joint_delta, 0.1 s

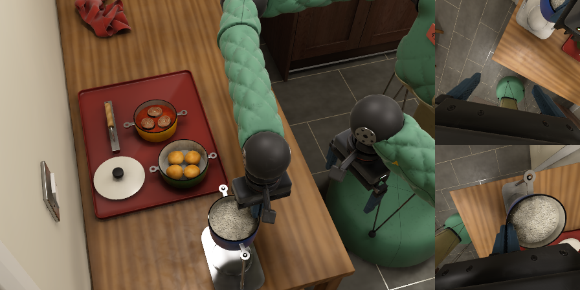R joints 97 11 -88 76 -85 95 -10, 857 134 204, 1 0 -100, 97 -24 1, 3. L joints 84 46 -60 112 96 -116 66, 694 217 288, 0 0 -100, 0 -100 0, 110. Torso joints 593. Camera 1200 533 1153, -31 -50 -81, -86 52 0

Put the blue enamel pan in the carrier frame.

R499500498501496497500497
